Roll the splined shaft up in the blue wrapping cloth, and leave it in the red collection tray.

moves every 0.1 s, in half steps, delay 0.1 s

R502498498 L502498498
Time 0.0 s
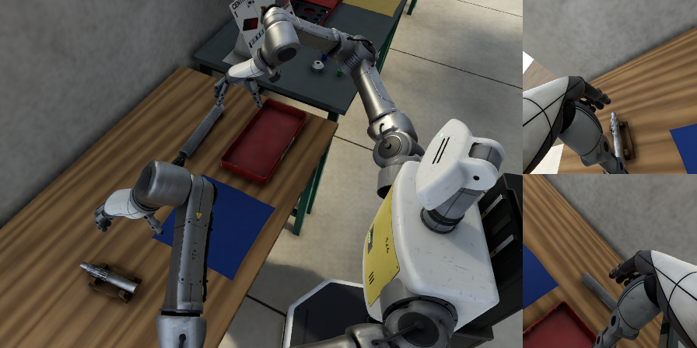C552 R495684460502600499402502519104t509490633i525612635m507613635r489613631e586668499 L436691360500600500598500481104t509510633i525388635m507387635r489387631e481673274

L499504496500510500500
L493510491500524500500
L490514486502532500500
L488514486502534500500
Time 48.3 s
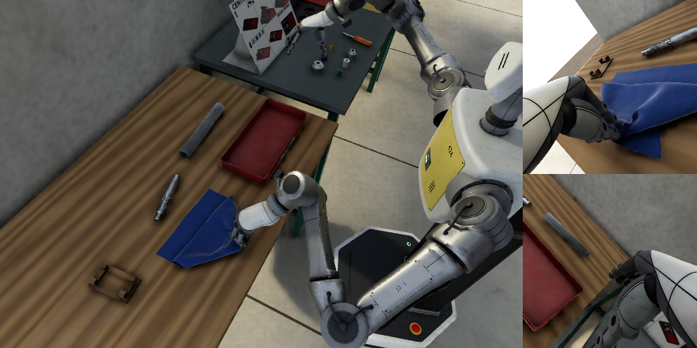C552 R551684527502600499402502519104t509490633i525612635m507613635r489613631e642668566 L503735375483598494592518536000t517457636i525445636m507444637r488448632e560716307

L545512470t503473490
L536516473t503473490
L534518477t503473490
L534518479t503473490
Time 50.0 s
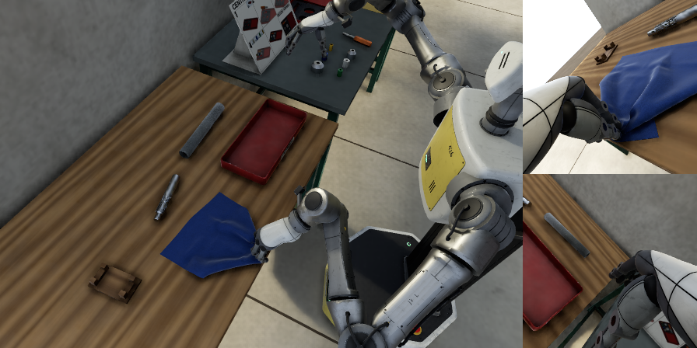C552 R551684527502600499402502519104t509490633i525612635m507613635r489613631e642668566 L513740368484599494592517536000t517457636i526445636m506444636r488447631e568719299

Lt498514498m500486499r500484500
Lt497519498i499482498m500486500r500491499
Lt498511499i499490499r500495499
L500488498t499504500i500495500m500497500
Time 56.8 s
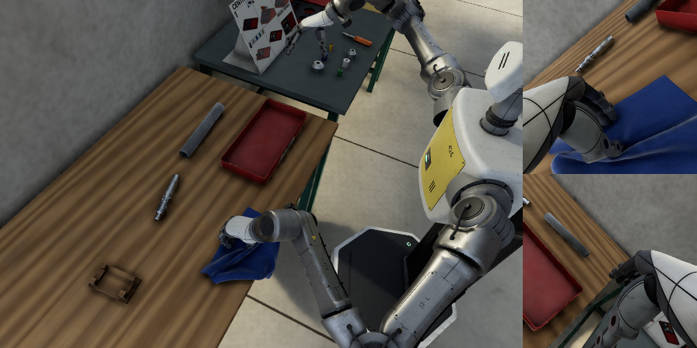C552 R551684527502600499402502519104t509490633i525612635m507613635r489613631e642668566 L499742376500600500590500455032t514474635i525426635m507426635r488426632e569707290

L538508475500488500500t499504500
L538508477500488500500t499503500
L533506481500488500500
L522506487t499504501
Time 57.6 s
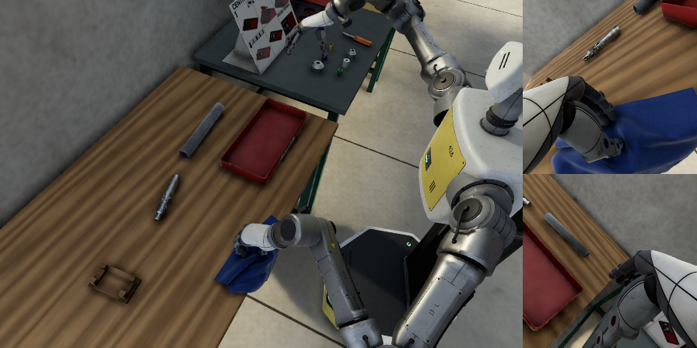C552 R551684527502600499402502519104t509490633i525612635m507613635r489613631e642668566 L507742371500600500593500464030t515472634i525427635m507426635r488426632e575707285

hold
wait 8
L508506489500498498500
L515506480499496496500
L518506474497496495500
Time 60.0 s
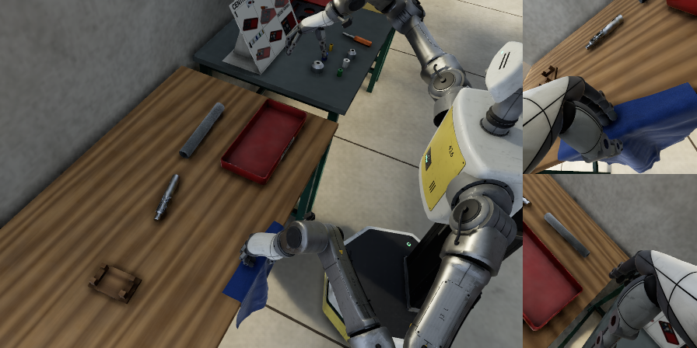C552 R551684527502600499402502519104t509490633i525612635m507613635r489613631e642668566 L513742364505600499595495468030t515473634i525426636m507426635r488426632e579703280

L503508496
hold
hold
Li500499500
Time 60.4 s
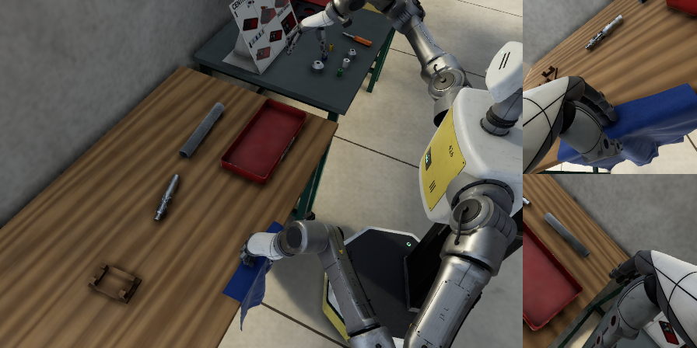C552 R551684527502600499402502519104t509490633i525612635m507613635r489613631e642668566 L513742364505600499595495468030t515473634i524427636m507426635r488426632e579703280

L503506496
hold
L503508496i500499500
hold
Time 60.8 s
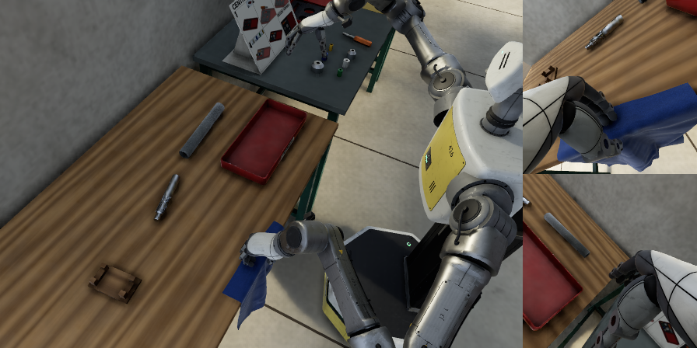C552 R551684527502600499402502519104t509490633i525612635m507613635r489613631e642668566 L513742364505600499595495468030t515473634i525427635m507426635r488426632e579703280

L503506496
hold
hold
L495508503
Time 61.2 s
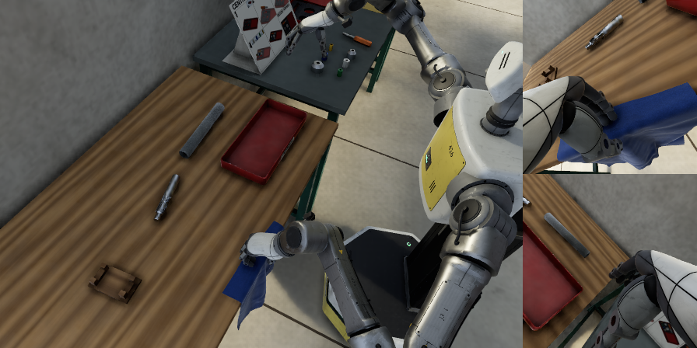C552 R551684527502600499402502519104t509490633i525612635m507613635r489613631e642668566 L513742364505600499595495468030t515473634i525427635m507426635r488426632e579703280

L482508511
L469506520
L458506524i501495501m500498501
L453506527i501494501m500497501
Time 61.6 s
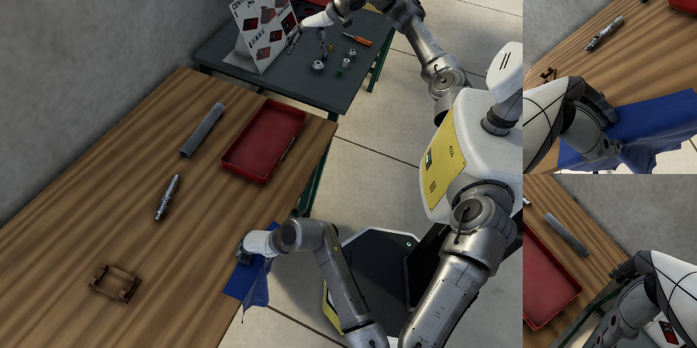C552 R551684527502600499402502519104t509490633i525612635m507613635r489613631e642668566 L508742367505600499595495468027t515473634i524430634m506428634r488426632e574705285

L455506528500498502500i501493502
L455506528i501492502m500496502
L453506529i501491502m500496502
L453508529m500496502
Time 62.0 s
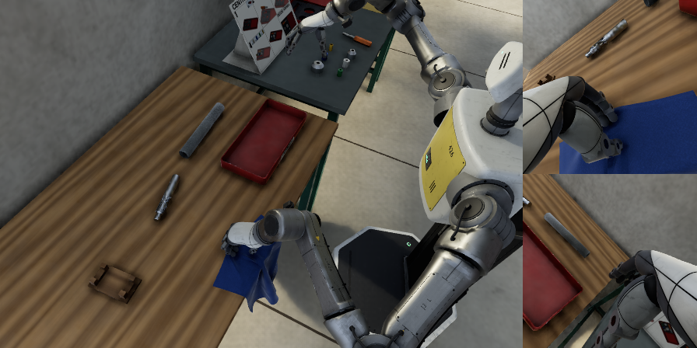C552 R551684527502600499402502519104t509490633i525612635m507613635r489613631e642668566 L497742373504600499595496469028t515473634i525429635m506427635r488426632e566708293

L455508530
L455508528500500502500i501492502
L453508527
L453508527m500496501
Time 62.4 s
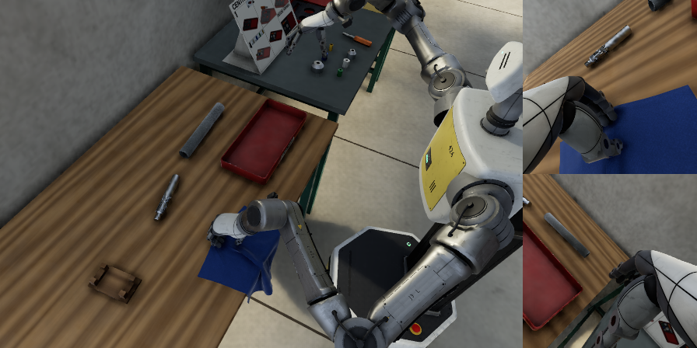C552 R551684527502600499402502519104t509490633i525612635m507613635r489613631e642668566 L487742380503600499595497469030t515472634i525426635m506427635r488426632e559709302

L455508530498498500500
L455508530
L453508527500498502500
L453508527
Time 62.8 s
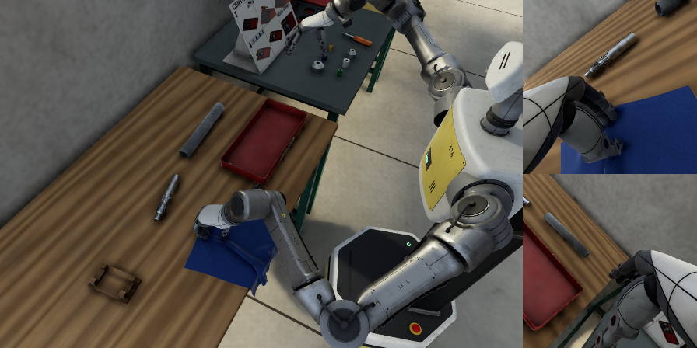C552 R551684527502600499402502519104t509490633i525612635m507613635r489613631e642668566 L475742387503600499595497470031t515472634i525426636m506425636r488426632e553708312

L455508528i500495501m500499500
L455508528
L453508527
L458506526500498502500m501500500
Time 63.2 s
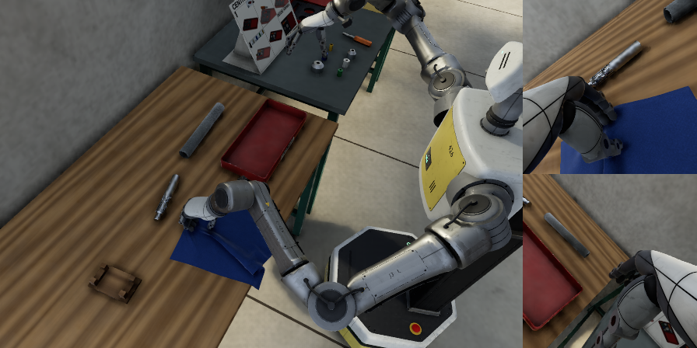C552 R551684527502600499402502519104t509490633i525612635m507613635r489613631e642668566 L466742393502600499595497470031t515473634i524426636m506425636r488426632e548707323

L464506523
L476506514m500501500
L489506504i501495500
Lm499501500
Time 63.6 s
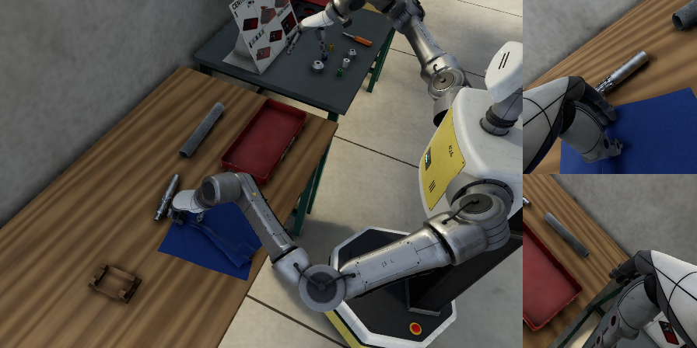C552 R551684527502600499402502519104t509490633i525612635m507613635r489613631e642668566 L459742398501600499596498471031t515473634i524426636m507425635r488426632e545706329

Lm500501500
L502506498
L500498498500500500500
L503488496t500495499i500501500m500501500r500504500
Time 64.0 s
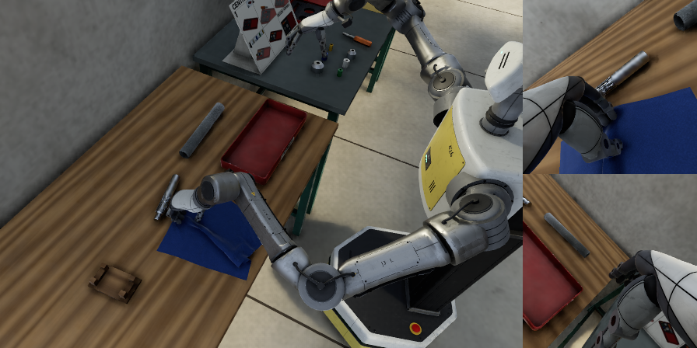C552 R551684527502600499402502519104t509490633i525612635m507613635r489613631e642668566 L459742398501600499596499471031t515472634i525424635m507426635r488426632e545706329

L505470497t501491498i499505499m500502499
L517456496498502498500t501489498i499508499m500503499
L533452497500506500500t499504501i500501500m500499500r500497500
L555464496500512500500
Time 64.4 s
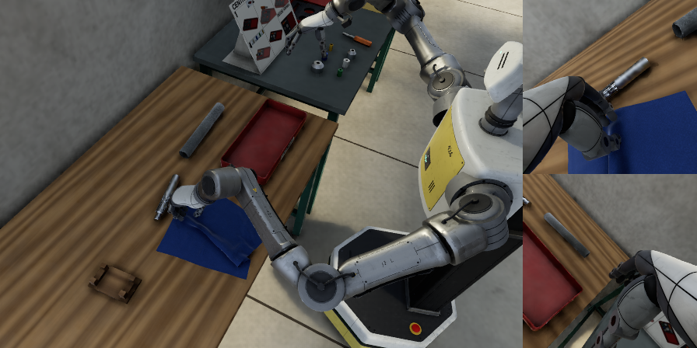C552 R551684528502600499402502519104t509490633i525612635m507613635r489613631e643668566 L464733397501600499595499468023t516467633i525428635m507428635r488428632e545703326

L578484494500518500500
L592498492502524500500
L597504490502526498500
L599504489500524498500e533506442
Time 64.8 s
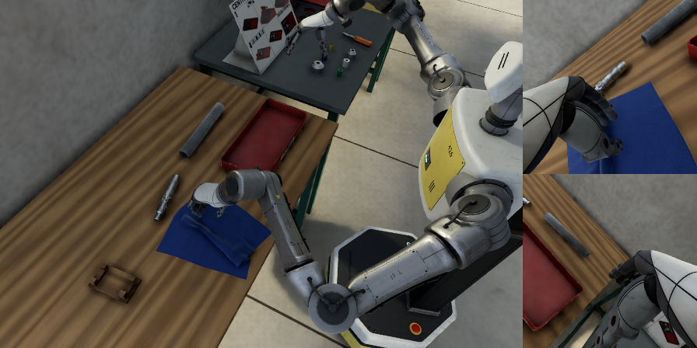C552 R551684527502600499402502519104t509490633i525612635m507613635r489613631e642668566 L481733396499600500589500454030t515472634i525427635m507426635r488426632e552706313

L599502489500524498500e533500444
L589504489500524498500
L574510491500522498500
L552520494502514498500
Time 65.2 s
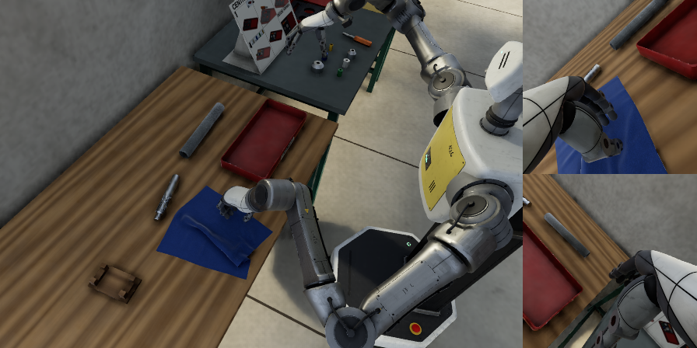C552 R551684527502600499402502519104t509490633i525612635m507613635r489613631e642668566 L500734394499600499579501439030t515472634i525427635m507426635r488426632e559707302

L529534494
L513540494500502498500
L507536495
L505524497
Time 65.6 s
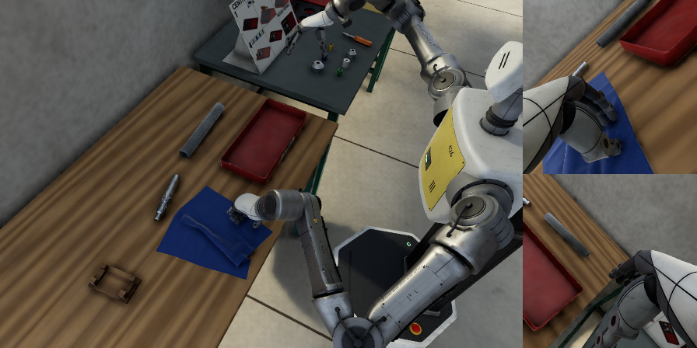C552 R551684527502600499402502519104t509490633i525612635m507613635r489613631e642668566 L503742393499600500578500437030t515472634i525427635m507426635r488426632e563711300

hold
L502506498
hold
hold
L503506507500496500500
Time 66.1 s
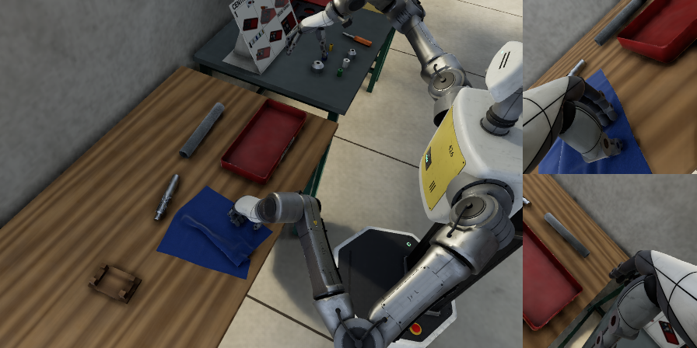C552 R551684527502600499402502519104t509490633i525612635m507613635r489613631e642668566 L504742393500600500578500437029t515472634i525426635m507426635r488426632e563712300

L503506519500490500500
L504506527502486500500
L503506533502484500500
L503506535500484500500
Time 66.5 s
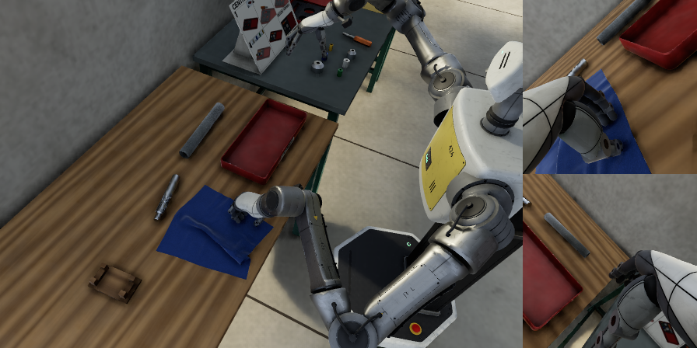C552 R551684527502600499402502519104t509490633i525612635m507613635r489613631e642668566 L504742399500600500584500446031t515473634i525427635m507426635r488426632e560714306

L501506535500484500500
L501506535502482502500t500499500
L501506535502482502500
L499506534500482500500t500498500
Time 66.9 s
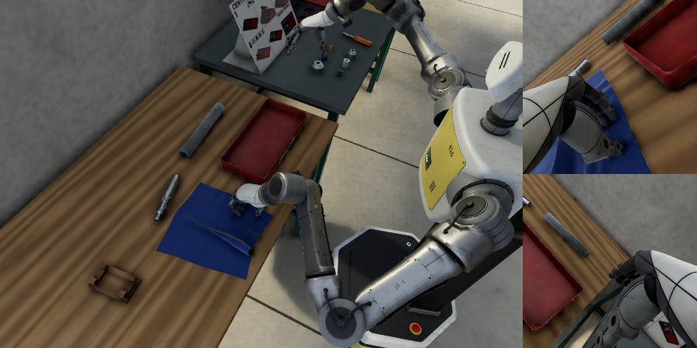C552 R551684527502600499402502519104t509490633i525612635m507613635r489613631e642668566 L504742406500600500590500455031t515473634i525427635m507426635r488426632e556718315

L497506534500482500500
L497506534502484502500
L497504532502484502500
L499506522500488502500
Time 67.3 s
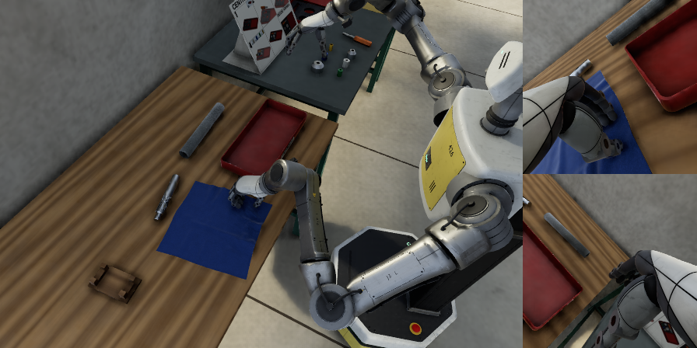C552 R551684527502600499402502519104t509490633i525612635m507613635r489613631e642668566 L503742413500600500594500467030t515473634i525427635m507426635r488426632e553720324

hold
hold
hold
L500494498t500502499i500497500m500497500r500497500
L498488500t499506499i500494500m500494500r500493500
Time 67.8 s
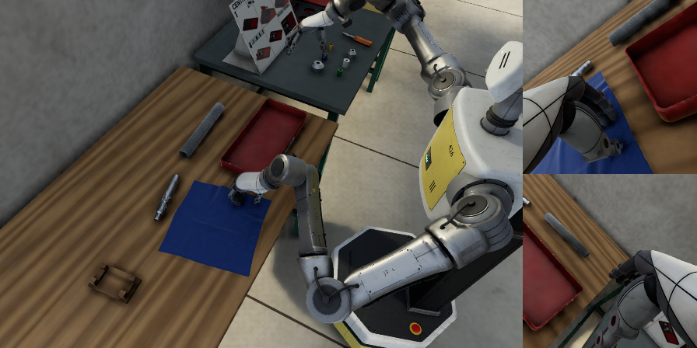C552 R551684527502600499402502519104t509490633i525612635m507613635r489613631e642668566 L503742415500600500595500469030t515472634i525426635m507426635r488426632e552720326

L490470498t498510500i500491500m500491500r500491500
L480454499m500493500r500493500
L468450499
L451454501i500498500
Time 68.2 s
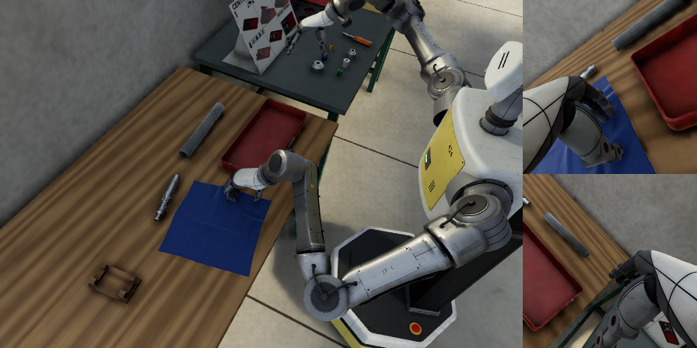C552 R551684527502600499402502519104t509490633i525612635m507613635r489613631e642668566 L499735415499600500595501469048t513481634i525418635m507417635r488417632e549715328

L429466501500496500500
L409474500502494500500
L397480498502494500500
L391482496
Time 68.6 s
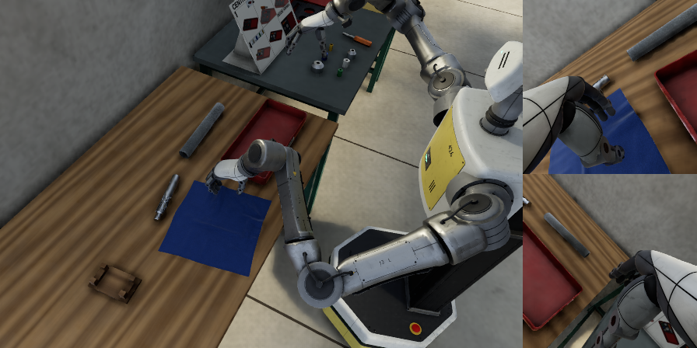C552 R551684527502600499402502519104t509490633i525612635m507613635r489613631e642668566 L482728416501600500596499472050t513482634i525416635m507417635r488416632e544707335

L393484496502496502500e477458547
L395486496501494504500e478458553
L397490500501494504500e480460568
L400496503499494504500e481458582
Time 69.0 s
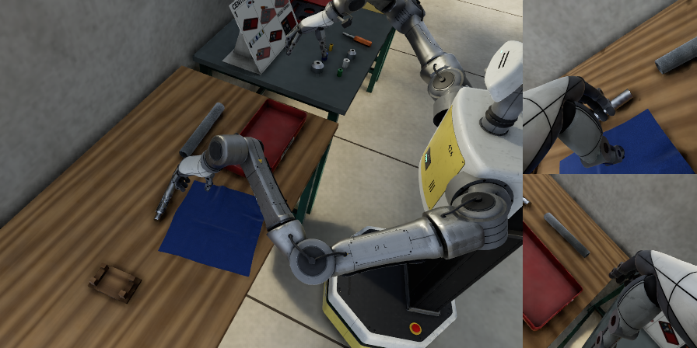C552 R551684527502600499402502519104t509490633i525612635m507613635r489613631e643668566 L458726416501600500597499475050t513482634i525416635m507417635r488416632e539697347

L417500501e489462575
L439502499
L468500495
L491498495
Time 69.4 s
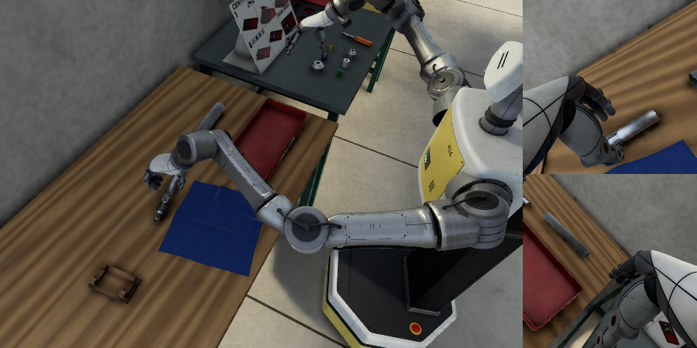C552 R551684528502600499402502519104t509490633i525612635m507613635r489613631e642668566 L441726417501600500597499476050t513482634i525416635m507417635r488416632e537690360

L501498496502500502500
hold
hold
L504524503
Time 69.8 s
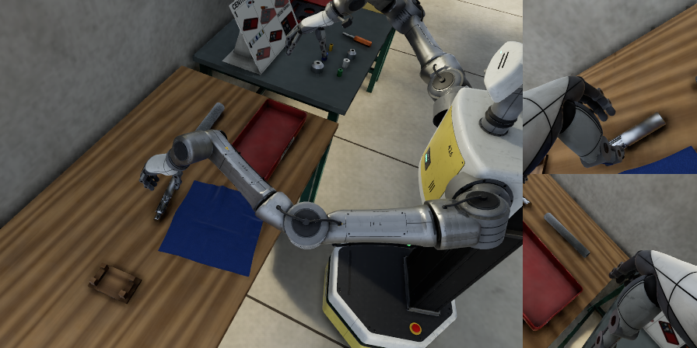C552 R551684527502600499402502519104t509490633i525612635m507613635r489613631e642668566 L441726416500600501597500477050t513482634i525416635m507417635r488416632e537691360

L503548505498498502500
L504554503
L502546502
L502542500
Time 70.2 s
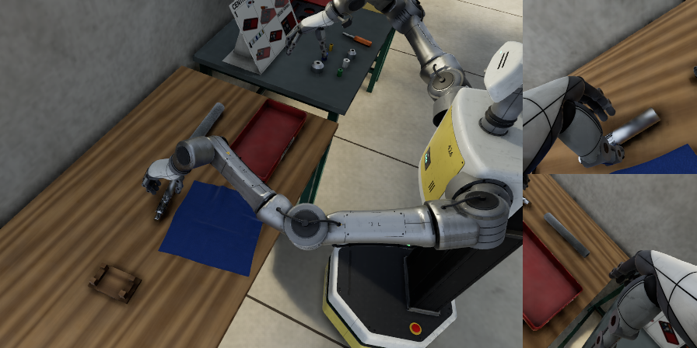C552 R551684527502600499402502519104t509490633i525612635m507613635r489613631e642668566 L441736418500600500597500477050t513482634i525416635m507417635r488416632e539696362

L504536499
L505520497
hold
hold
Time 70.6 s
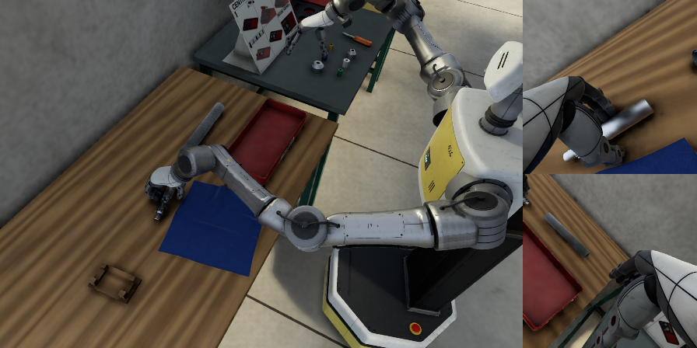C552 R551684527502600499402502519104t509490633i525612635m507613635r489613631e642668566 L441742418500600500597500477050t513482634i525416635m507417635r488416632e539699362

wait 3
L503498496
hold
hold
Lt500498500i500501500m500501500r500503500
L500500498t501494500i500505500m500505500r500506500
Lt501491500i500508500m500508500r500509500
Lt502489500i500510500m500510500r500510500
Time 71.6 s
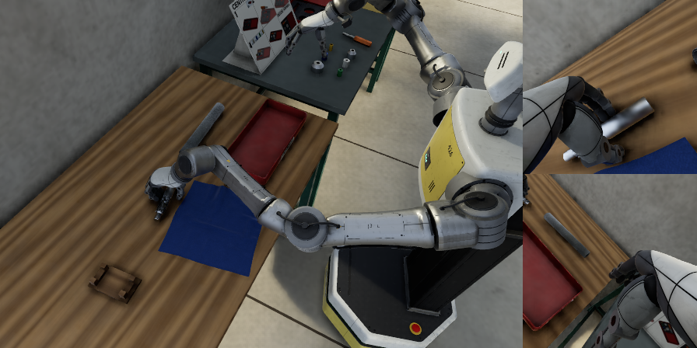C552 R551684527502600499402502519104t509490633i525612635m507613635r489613631e642668566 L441742418500600500597500477041t514478634i525421635m507421635r488422632e539699362

Lt502489500i500511500m500511500r500511500
Lt502489500i500511500m500511500r500511499
Lt501495500i500505500m499500500r500502499
Lt500491497i499502499m500500499r500502499
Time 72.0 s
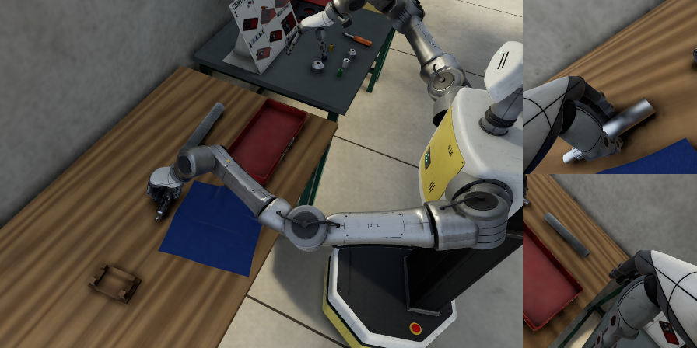C552 R551684527502600499402502519104t509490633i525612635m507613635r489613631e642668566 L440742418500600500597500477024t515470635i525431636m507430636r488431632e539699362

Lt502477491i498508496m500503497r500503499
Lt504466485i498516493m500509496r501506498
Lt503468486i498517493
Lt503468486i498520493m499511496r500507498
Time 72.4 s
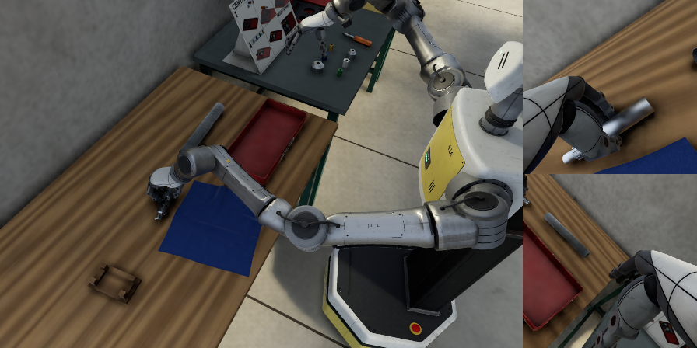C552 R551684527502600499402502519104t509490633i525612635m507613635r489613631e642668566 L441742418500600499597500477021t516467633i525430635m507429635r489430632e539699362

Lt503468487r500506498
Lt503468487
Lt503468487
L504496499t503468487
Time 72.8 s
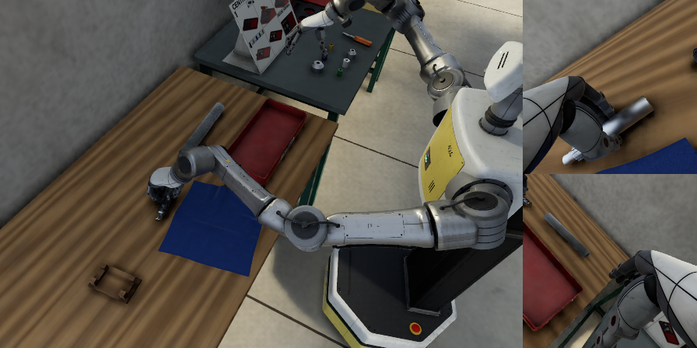C552 R551684527502600499402502519104t509490633i525612635m507613635r489613631e642668566 L441742418500600500597500477021t516467633i524430635m506430635r489430631e539699362

Lt503468487
Lt503468487
Lt503468487
Lt503468487
L502482498t503468487
L503456496t502468487
L509432493t502467487i498519494
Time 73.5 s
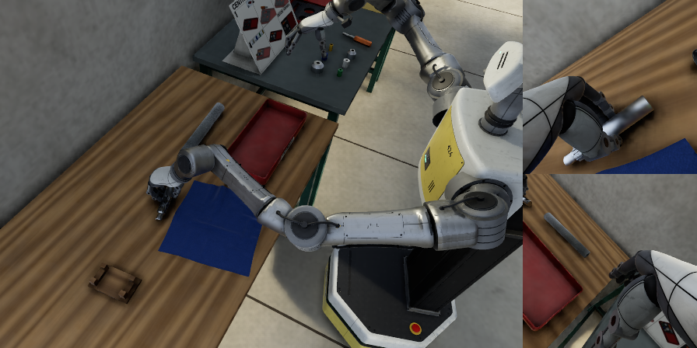C552 R551685527502600499402502519104t509490633i525612635m507613635r489613631e643668566 L440739418500600500597500477021t516467633i524430635m506430635r489430631e539697362

L520422491t502467487
L537436483t502467487e498486457
L560458467500502498500t502467486e505506426
L578480455t502467486e514524411
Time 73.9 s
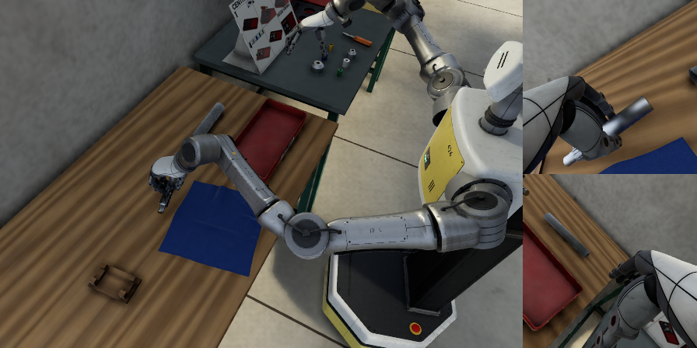C552 R551684528502600499402502519104t509490633i525612635m507613635r489613631e643667566 L450727413499600500597501477021t516467634i524430635m506430635r489430631e539696350

L588488453500502498500t502467486
L592492455t502467486r500505499
L592496455500504498500t502467486
L588506457t502467486
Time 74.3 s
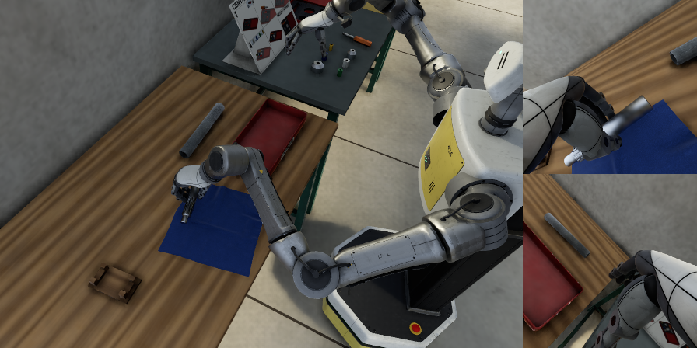C552 R551684527502600499402502519104t509490633i525612635m507613635r489613631e643668566 L470726403498600501597502475021t516467634i524430635m506430635r488430632e544704330

L581518458t502467486
L569524462499500496500t502467486r500506498
L553522470t502467486
L537516481t501467486e516510474
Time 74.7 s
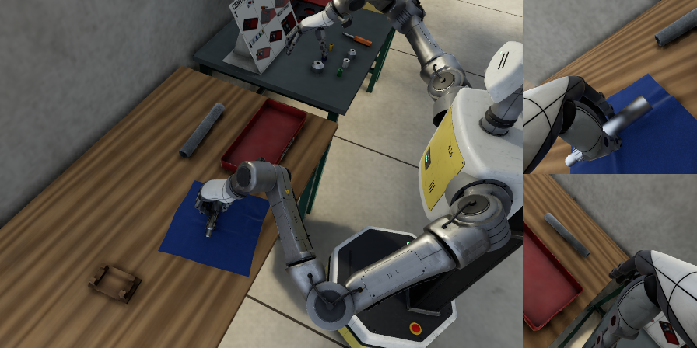C552 R551684527502600499402502519104t509490633i525612635m507613635r489613631e643668566 L482731396499600500597501475021t516467634i524430635m506430635r488431631e551711318

L518506491t501467486e506500489
Lt501467486r500505499e498496502
Lt501467486
Lt501467486
